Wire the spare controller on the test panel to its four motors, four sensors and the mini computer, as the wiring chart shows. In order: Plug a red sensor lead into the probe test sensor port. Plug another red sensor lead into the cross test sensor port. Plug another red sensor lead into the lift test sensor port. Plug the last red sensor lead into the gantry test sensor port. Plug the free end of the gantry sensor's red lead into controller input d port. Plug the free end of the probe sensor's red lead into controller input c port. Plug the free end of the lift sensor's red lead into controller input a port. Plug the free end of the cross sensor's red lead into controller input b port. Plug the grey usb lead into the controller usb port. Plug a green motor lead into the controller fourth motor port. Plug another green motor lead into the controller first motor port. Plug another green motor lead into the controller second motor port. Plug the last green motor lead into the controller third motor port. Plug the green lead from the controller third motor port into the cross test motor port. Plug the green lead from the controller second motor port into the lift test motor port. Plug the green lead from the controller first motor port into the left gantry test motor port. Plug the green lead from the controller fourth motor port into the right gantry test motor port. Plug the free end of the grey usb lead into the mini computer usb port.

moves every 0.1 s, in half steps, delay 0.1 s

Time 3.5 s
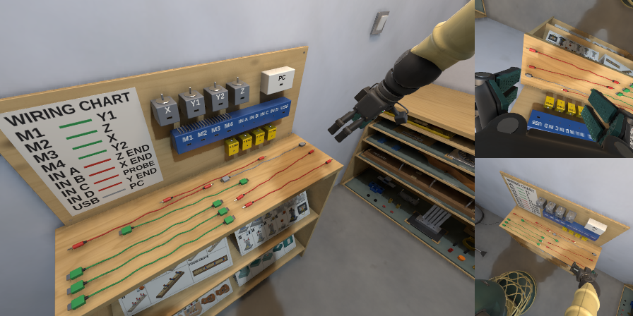C540 R578592390472590535422500438112e607448294

R424506518510490511500e543520533
R420506518511488509500
R421504516512488512500
R421502516512488512500
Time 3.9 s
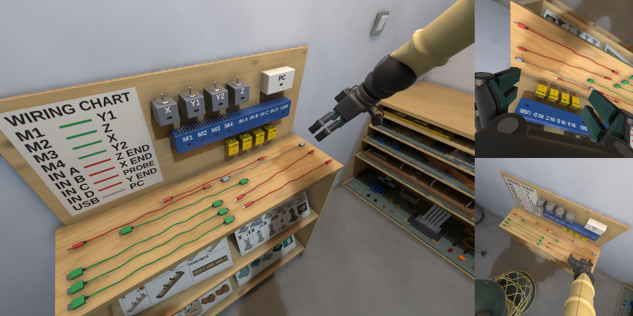C540 R563594394465585538426500432112e616453302

R424500518512488512500
R438502514508490510500
R457502509506492506500
R479500504504496505500
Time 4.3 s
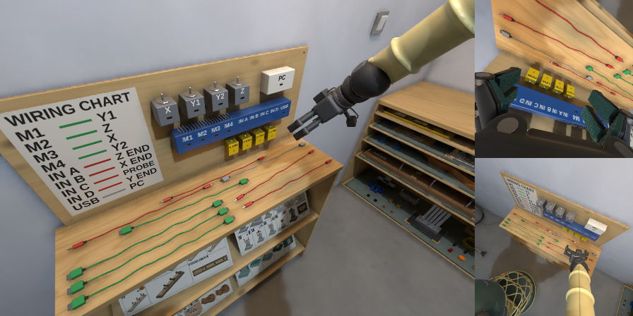C540 R548595397456580541432500427112e622459310

R493498500
hold
hold
R481504489500496500500
